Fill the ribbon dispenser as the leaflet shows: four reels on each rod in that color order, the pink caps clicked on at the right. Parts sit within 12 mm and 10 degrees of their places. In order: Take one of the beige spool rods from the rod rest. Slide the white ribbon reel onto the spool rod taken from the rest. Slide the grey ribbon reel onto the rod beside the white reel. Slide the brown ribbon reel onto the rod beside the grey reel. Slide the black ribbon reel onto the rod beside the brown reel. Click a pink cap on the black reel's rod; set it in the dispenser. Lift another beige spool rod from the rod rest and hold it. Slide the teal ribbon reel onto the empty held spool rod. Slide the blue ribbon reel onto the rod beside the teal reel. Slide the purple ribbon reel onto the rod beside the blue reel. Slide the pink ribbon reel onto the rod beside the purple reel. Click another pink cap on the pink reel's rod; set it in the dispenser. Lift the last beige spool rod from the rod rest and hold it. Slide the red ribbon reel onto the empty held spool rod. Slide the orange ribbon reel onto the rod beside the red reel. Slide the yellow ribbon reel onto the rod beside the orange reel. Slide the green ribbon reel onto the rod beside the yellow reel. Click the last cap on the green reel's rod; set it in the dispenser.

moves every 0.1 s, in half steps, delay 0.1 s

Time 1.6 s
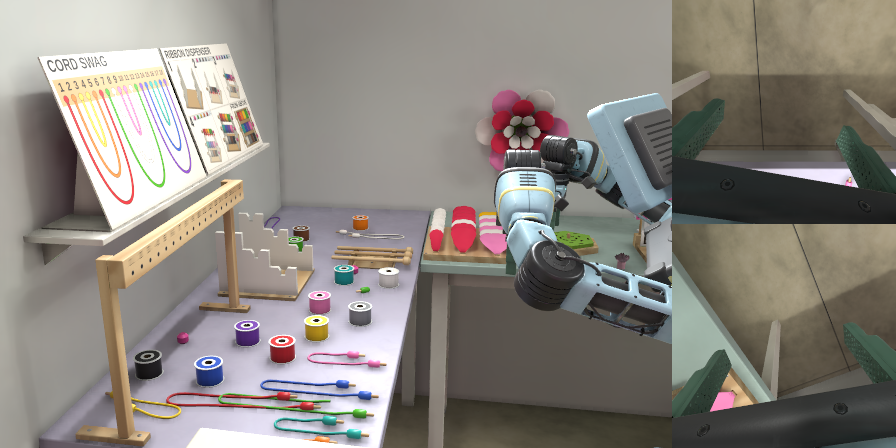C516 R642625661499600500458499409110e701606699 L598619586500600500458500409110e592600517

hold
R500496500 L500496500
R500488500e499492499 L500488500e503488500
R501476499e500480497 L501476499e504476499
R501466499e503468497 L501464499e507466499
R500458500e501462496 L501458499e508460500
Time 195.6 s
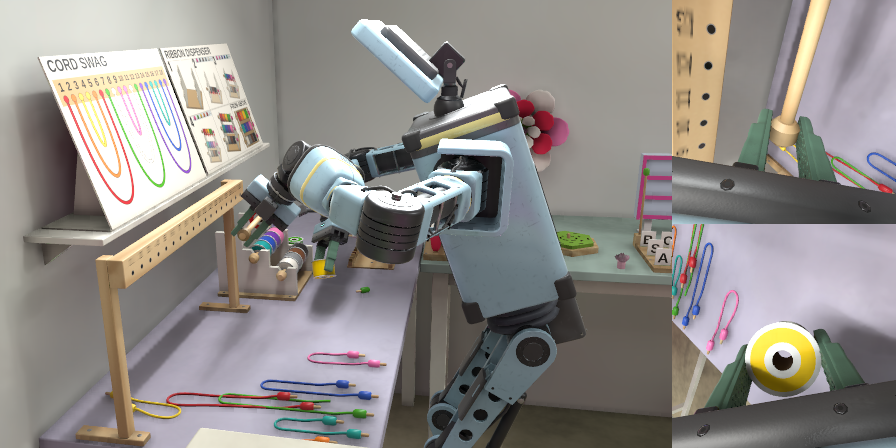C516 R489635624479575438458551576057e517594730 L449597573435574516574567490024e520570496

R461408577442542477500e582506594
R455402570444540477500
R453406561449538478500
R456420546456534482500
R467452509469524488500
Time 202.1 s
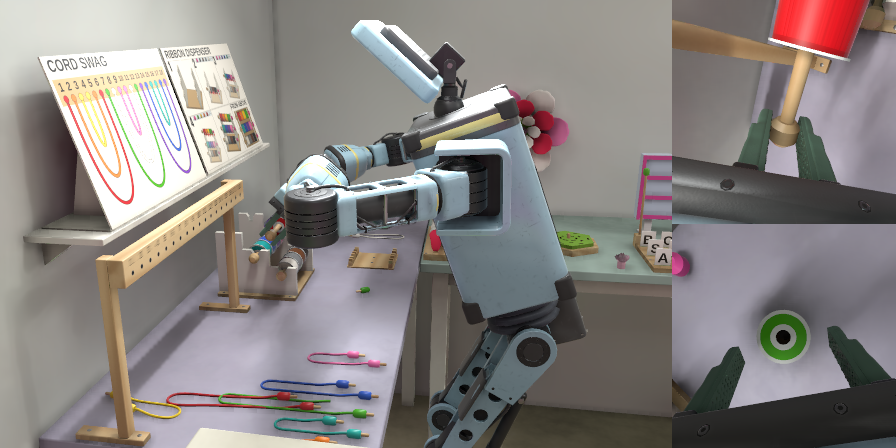C516 R466650745474594523566500575082e550588764 L459612617435574518573567488024e488575530

R491562506
R489552508500500500460
R495532505500500500460
R498510502500500500460
R500498498500500502460
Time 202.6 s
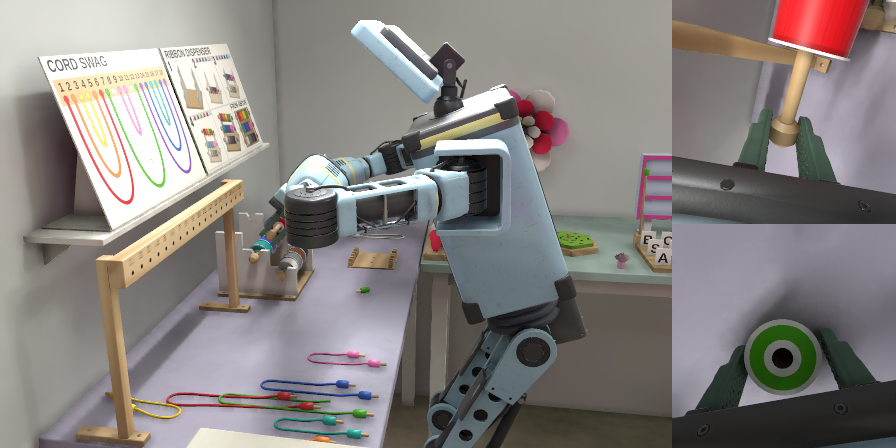C516 R464663747475594523566499575060e548593762 L459612617435574518573567488024e488575530

R500498498500500502460
R500500500500500500490
R502494500500500500490
R505464495500500500490
R512432487498500500500
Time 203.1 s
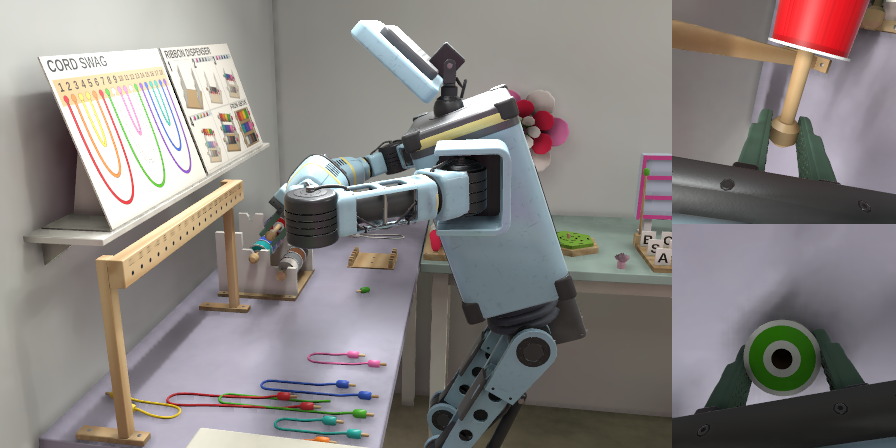C516 R464662746474594523566500575057e548593762 L459612617435574518573567488024e488575530

R521414471487504498500e516462517
R529412451473508495500e518462517
R534416426452512495500e524472518
R539426402433516493500e532484518
R543428391423518493500
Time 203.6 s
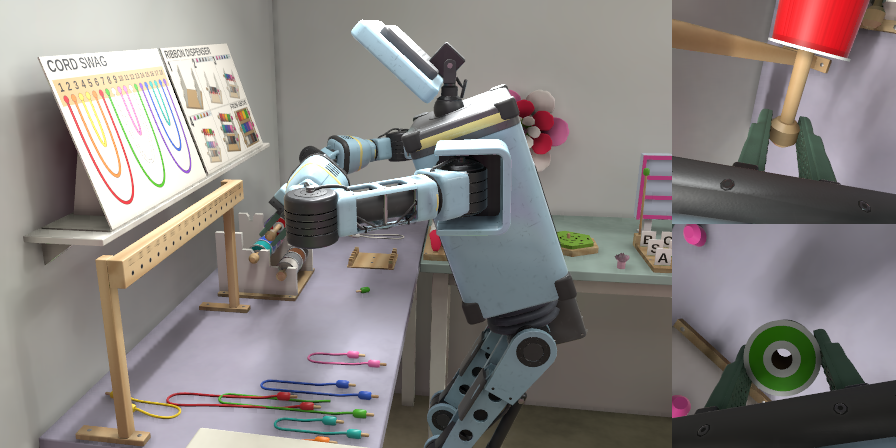C516 R471639733477597499571518568057e553585766 L459612617435574518573567488024e488575530

R543426391421520494500
R541426392421520492500 L500500500
R539422392421520492500
R539420392421520494500
R538420396423518493500
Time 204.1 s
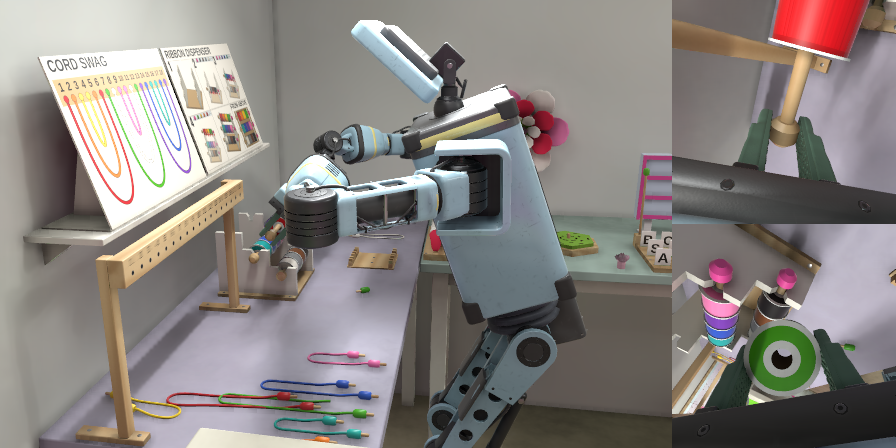C516 R483619704477575438583549528057e564585771 L459612617435574518573567488024e488575530

R533426401429516494500
R525440409442514495500
R510464420461510498500
R501484434479506498500
R498496462
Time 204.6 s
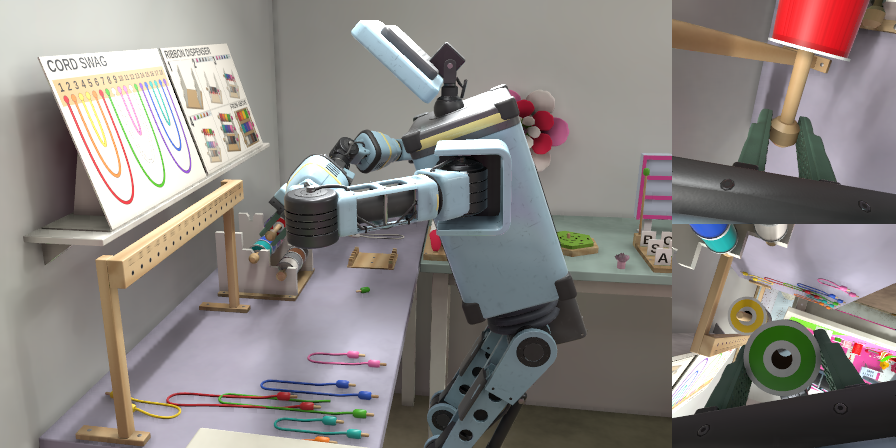C516 R489604679470538413586550492057e571589772 L459612617435574518573567488024e488575530

hold
hold
hold
R484504503498502500500
R467510507
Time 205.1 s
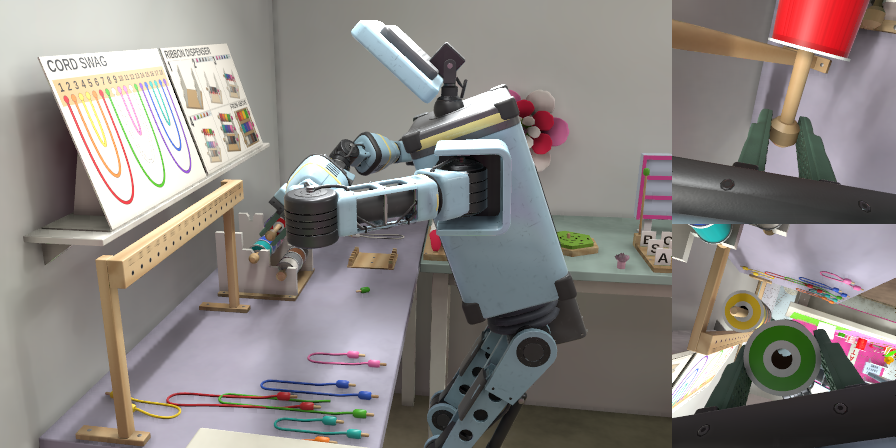C516 R489603676469536412586550491057e568590771 L459612617435574518573567488024e488575530

R453514508496502501500e473512489
R446514507496504501500
R450514504496504501500
R455514501496504501500
R465510497
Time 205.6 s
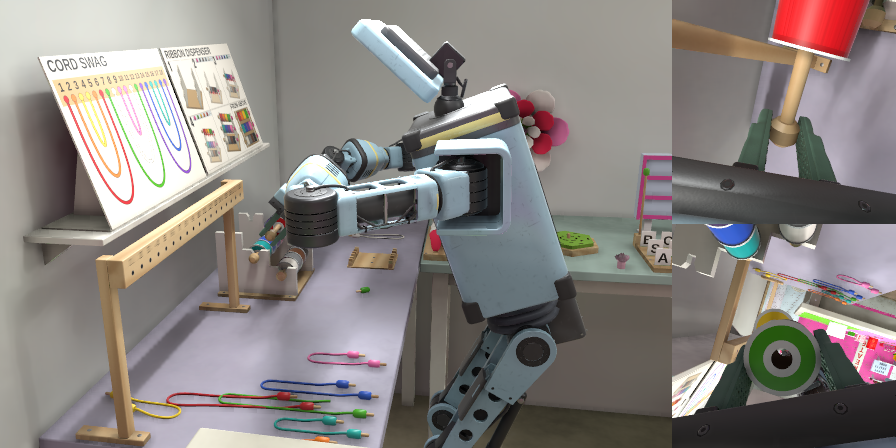C516 R476607678467533412586550487057e561594767 L459612617435574518573567488024e488574530

R476508491
R487504484500502502500
R493500477
R495500475
R494500471
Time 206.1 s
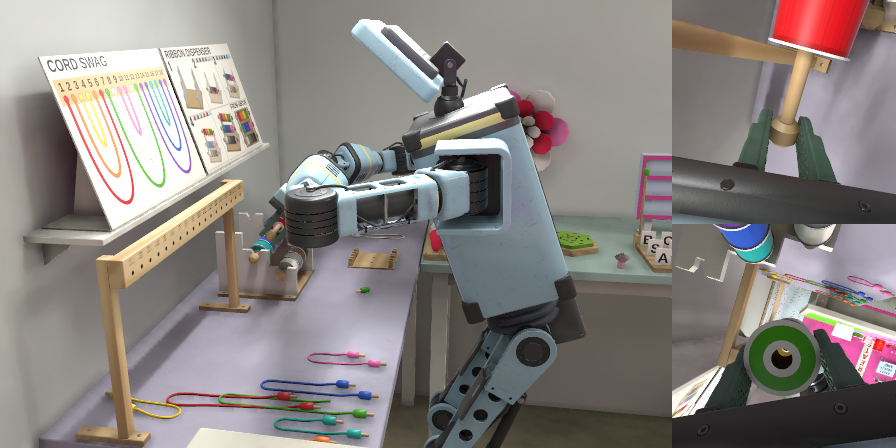C516 R471608673465532412585551485057e555596764 L459612617435574518573567488024e488574530

R492500461
R490500453
R490502449
R490502453
R492500463
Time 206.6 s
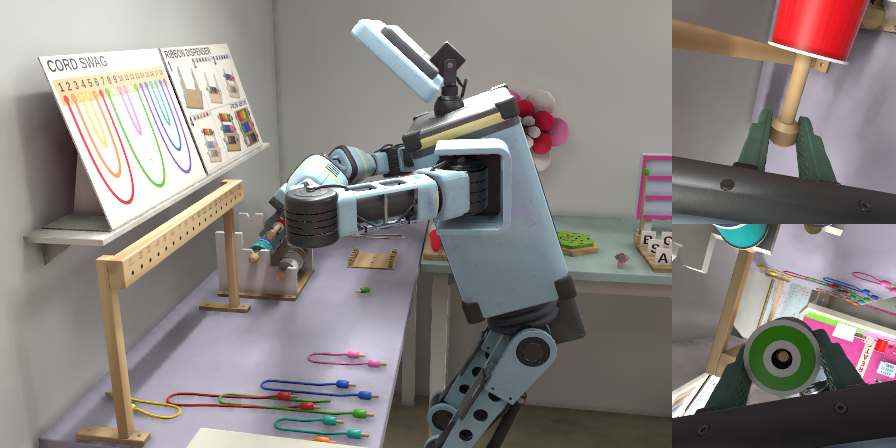C516 R469609662466532412585551485057e548597761 L459612617435574518573567488024e488574530

R494500473
R497500486
hold
hold
R502500500500500498517
hold
